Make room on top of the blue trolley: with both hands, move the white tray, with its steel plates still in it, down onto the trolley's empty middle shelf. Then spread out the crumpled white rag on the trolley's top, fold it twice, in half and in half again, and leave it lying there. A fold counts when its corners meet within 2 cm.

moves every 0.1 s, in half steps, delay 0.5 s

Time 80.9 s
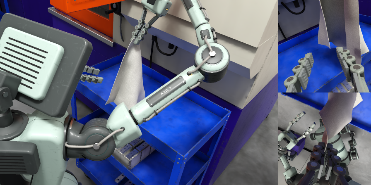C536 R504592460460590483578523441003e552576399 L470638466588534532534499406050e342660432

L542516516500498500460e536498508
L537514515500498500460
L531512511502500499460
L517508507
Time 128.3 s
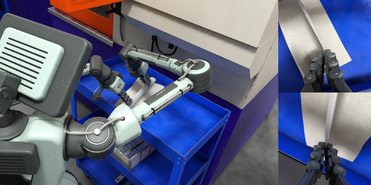C536 R524666503541583538415519550003e553600416 L503665463550582528572479434002e395649443

hold
hold
R495478503505498506500 L491480500505500504500
R487458505510496515500 L482458505510500511500
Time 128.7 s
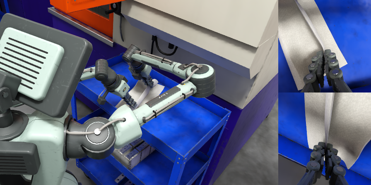C536 R526668502542582538415520550003e554601415 L507668462550582528572478434002e398651442

R479450507510496520500 L475450508513498516500
R472454510510496520500 L470454511514494518500
R465460511511496521500e508492485 L467458515514490518500e502448512
R463464510513496520500 L464462517514488518500e500436513
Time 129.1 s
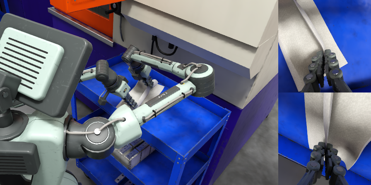C536 R526668502542582538415520549003e555601414 L507668461550582528572479434002e398650442

R457472513512496519500 L461470520514488518500e491434514
R453480518510496520500 L457480525513490516500e488444511
R450488521510496520500 L455486526511490517500e482448509
R454492520509496518500 L455488526511490517500e481450507
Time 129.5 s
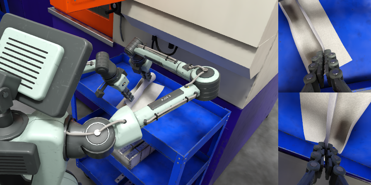C536 R521659504530584545412506548003e557601411 L502658463541584537575492435002e399642444

R472496510 L472494515e487466505
R490498503502500504500 L491498505502498504500e494488501
hold
L502500499
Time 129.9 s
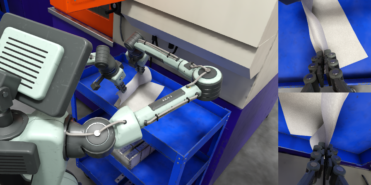C536 R512652507516583553412488545003e557599409 L493652467527583548581508441002e397629447

hold
hold
L500502500
hold
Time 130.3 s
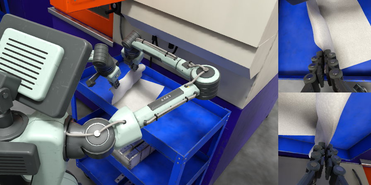C536 R505651509509582557412480544003e556600411 L487650471518582554582517446002e394622448

hold
hold
hold
hold
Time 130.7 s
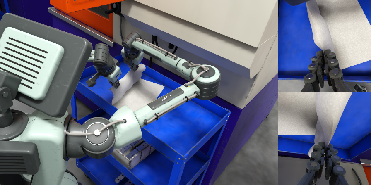C536 R505651509509582557412479543003e556599411 L487650471518582554582518446002e394622448

R504502500 L504502498499500498500
R522514491 L521512489494496492500
R541526479 L539524480489492483500
R548532475 L545530474489492479500
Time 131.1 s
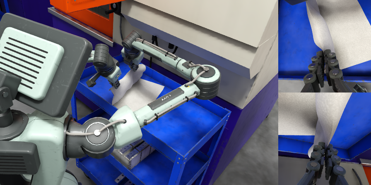C536 R506651509509582557412479544003e556599411 L487650471518582554582518446002e394622448

R544534477 L542534476488494477500
R541536479496500497500 L540536477485496476500
R537538481 L538538478486498478500
R532534483498500496500 L533536481490498480500
R528528488498500496500 L527530483492500484500
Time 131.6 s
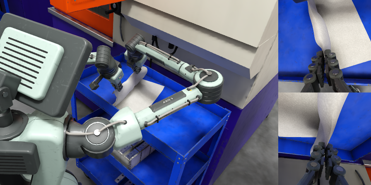C536 R512655506509582557412479543003e561604404 L493654468523584550585507448002e398627447

R515516494 L516516492494500489500
R504506498 L504506498
hold
hold
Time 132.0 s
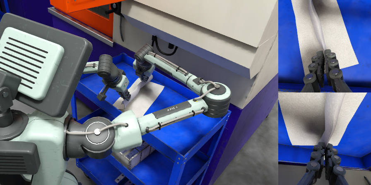C536 R520662502510583556412481544003e564608399 L500661463534584543587490451002e399635446

R500500500
hold
R500500500502500499512 L500500500500500500512
R502500499500500496500 L502500499
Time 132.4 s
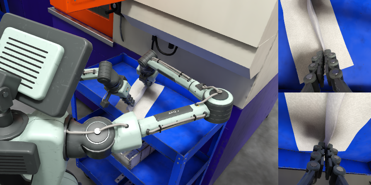C536 R523666501511583555412482544003e565610397 L504665461541582540586481452002e398640445

R504502498496500493500 L504502498
R505508497494500488500 L509510495498502496500
R511516494491500482516 L514516493496504493512
R513520495490500480500 L515520494497502495500
R512516496490500480500e486482525 L513518495498502496500
R507512496492500484500 L511512494
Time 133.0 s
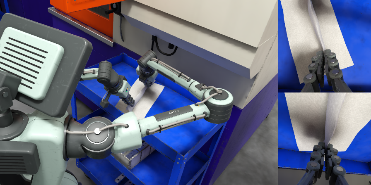C536 R524666501512583555412484544003e565610397 L504665461541582540586481452004e398640445

R504504498494500489500 L505504497499500498500
hold
L500500500
hold
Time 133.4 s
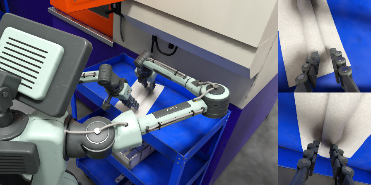C536 R526670500524584549410499544025e562607403 L507669460544582537584477451024e399644444

hold
hold
R493488504500500500528 L495488507501500502528
R483476511 L486478516503500505500
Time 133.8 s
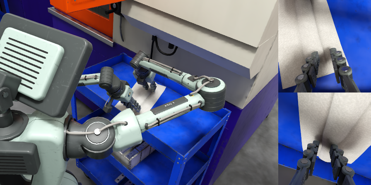C536 R527671499529584546410507544025e561606405 L508670459545581537584476451024e399644443

R465480520 L468482530505498509500e483474511
R451494528500498500500 L455494539506498511500
R447504532 L448504543506498512500
R448510529500498500500 L449510540509498513500
R459518521 L463520528508500511500
R477526512 L476528515505500509500
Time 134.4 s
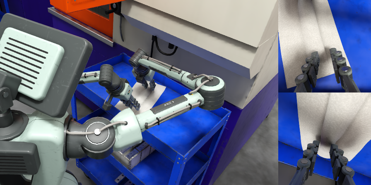C536 R525668500529584546410507544025e560605406 L507668461544582538584478451025e399642444

R491522505 L488526506
R496516502 L496518502
R498512501 L500512500
R500512500 L500514500
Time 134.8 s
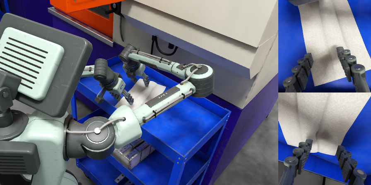C536 R514668507529584546410507543053e553602417 L496668470535583543586488451052e392639446

R502514499
L502514499
hold
hold
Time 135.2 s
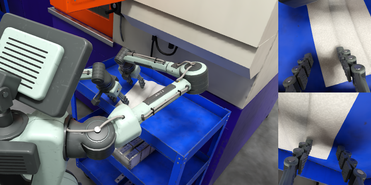C536 R510673508529584547410507543053e551603420 L493673472532583545587493451052e390641446

R504512498497500499493 L502514499496500502493
R504512498497500499487 L502514499496500502487
R505512497 L504512498
R509512495497500499483 L505512497497500499480
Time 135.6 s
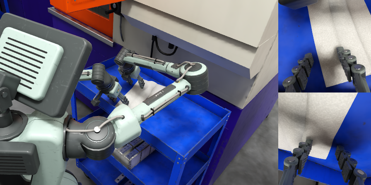C536 R510673509528583548410506543053e551603420 L493673472532583546587494451052e390641446

R513512495 L509512495
R515512494496500497490 L514512493496500497480
R515512494 L513512495
R515512494496502497486 L515512494496502497490
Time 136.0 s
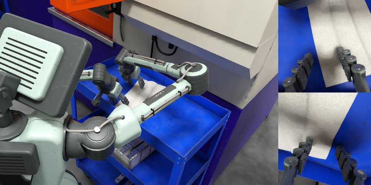C536 R510673509528583548410505543050e551603420 L493673472531583546587495451052e391640446

R515510494 L514510493496502497490
R515510494497502499490 L514510493497500499490
R515508494497500499491 L514510493497500499491
R515508494497500499494 L514508493497502499493
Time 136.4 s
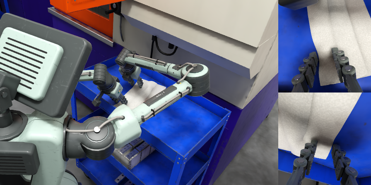C536 R511673508527583548409505542029e552603419 L493673472530583547587495451027e392640446

R513506495 L512508494
R513504495499500498495 L511506494497500499495
R508502498 L507504496
R502496499e499490498 L504500498
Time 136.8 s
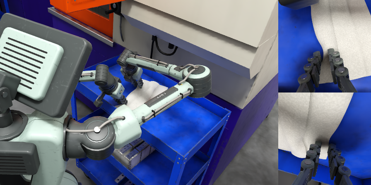C536 R513673507528583548410505543012e553604417 L495673471531583546587495451014e394640446

L502498499
hold
hold
L500500500
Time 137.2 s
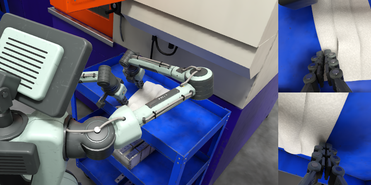C536 R516673506528583547410506543000e555604416 L498673470531583545587494451000e396640445

R500496500500502500540 L500498500500500500540
R503490501501504502540 L500490500501500502540
R504482500502508504540 L502480499501502502540
R507480496501510502540 L504478498500504500540
R511480494501510502540 L503480501500504500540
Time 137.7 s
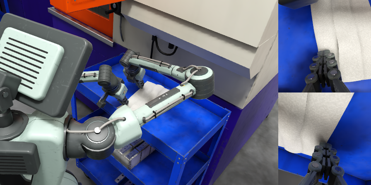C536 R516673506528584547410506543000e554603415 L498673470531584545587494451000e396640445

R513480495501508502539 L504480503500506500540
R513482495501508502500 L503482501500506500540
L501490502500504500531
R502498499
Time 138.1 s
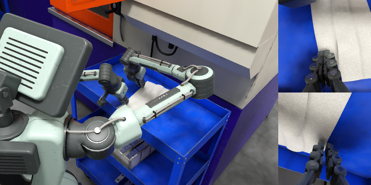C536 R516671506529584547411505546011e554603415 L498671469531584545587495450000e397639445

hold
hold
R501510497 L496512497501506502500
R503520494500498500497 L495522494501514502500
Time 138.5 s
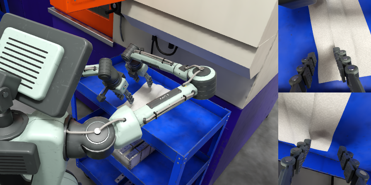C536 R519666505531584545414504552062e555602414 L499666469533584543584494447045e397637446

R504526491 L495524494501518502500
R504524491500498500500 L495522494501516502497
R502520495 L496520497500510500500
R502516499 L499518498500504500500
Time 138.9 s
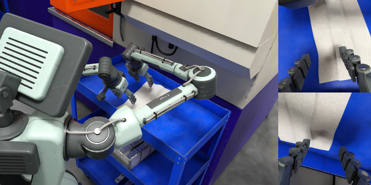C536 R519666505531584545415503552062e555602413 L499666470533584543584494446062e397637446

R500514500 L500514500
R500514500 L500512500
L500510500
hold
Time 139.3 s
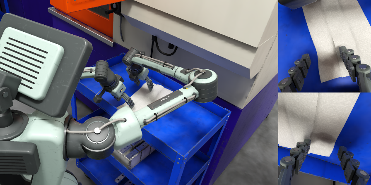C536 R520671503530584546414503551059e557604412 L498671469537584540577496437062e393639446

hold
hold
hold
R500510500498500501494 L498510501499500503493
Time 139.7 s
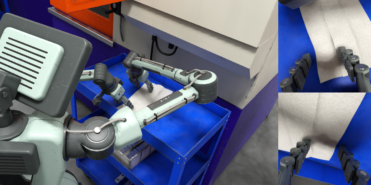C536 R520673503531583546414504551060e557605413 L498673468538584540576496435059e392641446

hold
hold
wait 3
R504510498498500501492 L501512502499500503493
R507512496 L502512499
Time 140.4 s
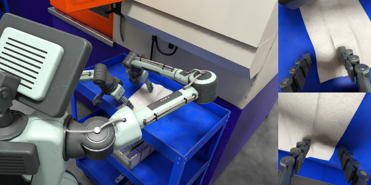C536 R520673503531583546414504551056e557605413 L498673468538583540576496435060e392641446

R509512495498500501490 L505512497499500503490
R509512495 L505512497
R509512495498500501490 L505512497499500503490
R509512495499500503490 L505512497499500503490
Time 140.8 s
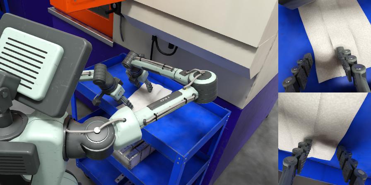C536 R520673503531583546414504551054e557605413 L498673468538583540576496435053e392641446

R509512495499500503490 L505512497500498504490
R509512495498500501490 L505514497500498504490
R511512494496500502490 L507514496499500503490
R512512494497500504490 L507514496499500503490
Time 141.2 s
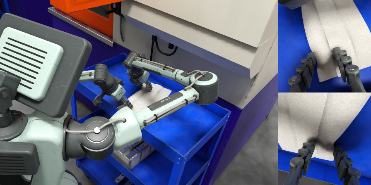C536 R521673502531583546414504551040e557605411 L499673467539583539576496435039e393641446

R512512494499500503492 L509512495500500504492
R514512493498500501495 L510512493500500504494
R513510495 L508512494
hold
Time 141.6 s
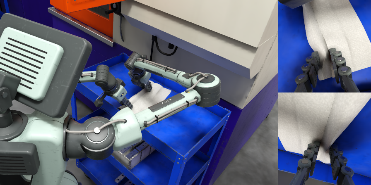C536 R523673501531583546414504550020e559606410 L501673466539583540576495435020e394641445

hold
R504510498498502501490
hold
hold
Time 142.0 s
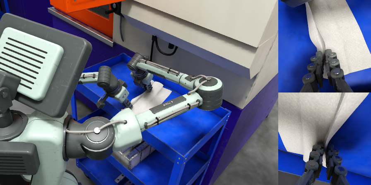C536 R525673500530583546414503550006e560607407 L503673464538583540576496435004e396641445

R501496502500500500500 L498496501499500503500
R499478503502500504500e498486496 L496480505502498504500
R493460508504504507500e498484496 L489462510505496506500e505462506
R486450512505508509500e496486502 L481450515506496508500
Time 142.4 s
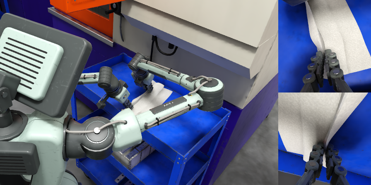C536 R525673499530584546414503551005e560607407 L503673464538583540576496435004e397641445

R483450515506510511500 L475448522507496510500
R481448519507510510500 L473448525507496510500
R481450519507508510500 L473450525506496508500
R480456517506508508500 L474456523504496507500
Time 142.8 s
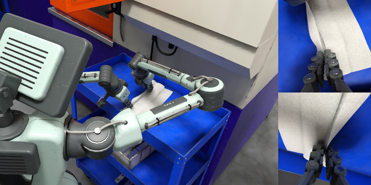C536 R526671500529584546414502551005e561606406 L503671464537584541576498435003e397640445

R493470508505506506500 L488468511
R506484495505504504500 L503482496500498500500
R523498479 L519498481497498495500
R529506474 L527506475496500493500
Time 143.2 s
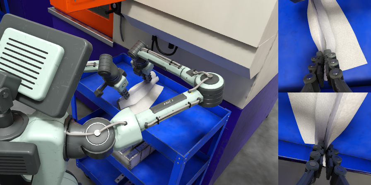C536 R522660503526584548418493557005e559603407 L497660469530584546578507438002e397630447

R520508483 L520508483495500496500
R508504494 L508504494
hold
hold
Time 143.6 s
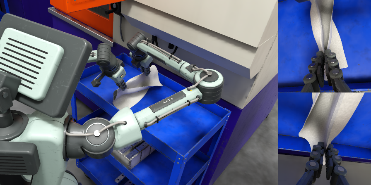C536 R520653504524583550421487560005e559601407 L495652471527584548579509439002e397626447

hold
hold
hold
R500500500501500502500
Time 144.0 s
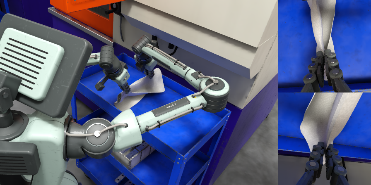C536 R524654501524583550421486560005e562604402 L498653468529584546579505440002e400627446

hold
hold
hold
hold
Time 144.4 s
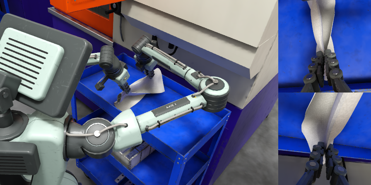C536 R524654501524583550421487560005e562604402 L499653467529584546579505439002e400627446

R497490499498500496500 L496498500
R494478497495500496500 L493496499499500498500
R488476499495500496500 L491498500
R487484505496500493500e484478522 L490502503499500498500
R481500515494498492500e476474533 L484508513498500496500
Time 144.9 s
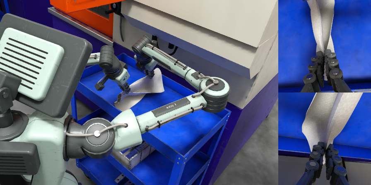C536 R524653501524583551421486560005e562604402 L498653467529584546579505439002e400627446

R472514524493496490500 L476514519497498495500
R467526528493494490500 L474524523495496496500
R467534531495494491500 L473528525495496496500
R466540534496496493500 L472532528495496496500
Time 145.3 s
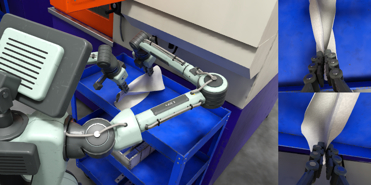C536 R522649501527583548421491560005e560601405 L497653468530584545579504439002e397628447

R466544534497496495500 L472536528497496495500
R468544530498496496500 L473538525498496496500
R471544526500496500500 L476536524500496500500
R473544525502498504500 L478534523501496502500
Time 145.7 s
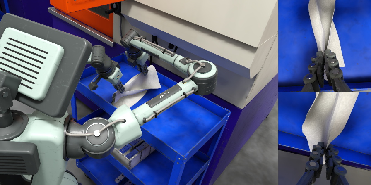C536 R516653506531584544418500558005e554597413 L492657472532584544581500441002e392631448

R476540524505500504500 L479532520502496504500e482506500
R483530515505500504500e490506512 L485524515503498505500
R489520510 L491516509
R496508505502498504500 L496510505501500502500
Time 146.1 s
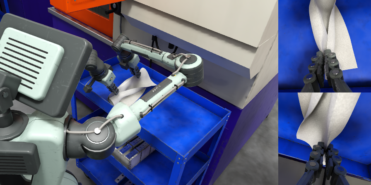C536 R509663513533584543417504556005e546598424 L486665478534584543582496443002e384637448

R498504501 L496504502
hold
L500500500
hold
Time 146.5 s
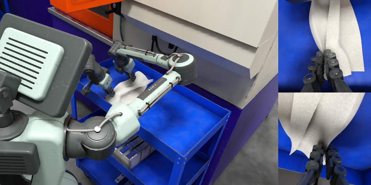C536 R504671517531584545417501556005e542601429 L482671482531584545583499445003e381639448

R500500500500500500540
R500500500500500500540
R499502503499500498540
R496502505498500496540
R489502506497500495540
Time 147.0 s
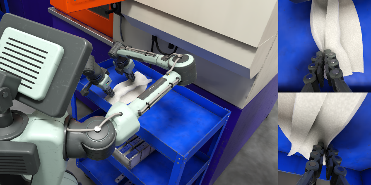C536 R504672518530584546416500555005e542601429 L481671482530584545583500445003e380640448

R486500507495500496540
R489498508495500496517
R490492507
R493486504502502499500
R502472499504506503500
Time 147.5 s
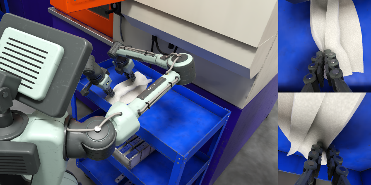C536 R504672518531584545416501555013e541601430 L481671482530584545583500445003e380640448

R509460495503508505500
R513454491503510505500
R513454491505510504500
R509472495502506504500
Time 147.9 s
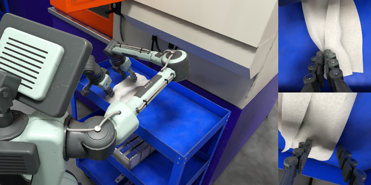C536 R501671520533584543417505555052e537600433 L481671482530584545583500445003e380640448

R504492498
hold
R500500500
R504500500500504500489
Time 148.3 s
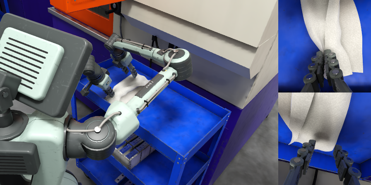C536 R502663519534584543420502560041e539598431 L481671482530584545583500445003e380640448

R529506496500516500500e501496497
R555512494500526500500
R566512493500530500500
R565514491499530498500
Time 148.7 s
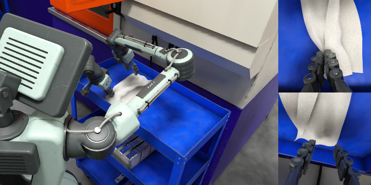C536 R504660518533584543421500562041e540597429 L481671482530584545583500445003e380640448

R554516492501526497500
R543520496500520500500
R530524500500512500500
R518528504500506500471
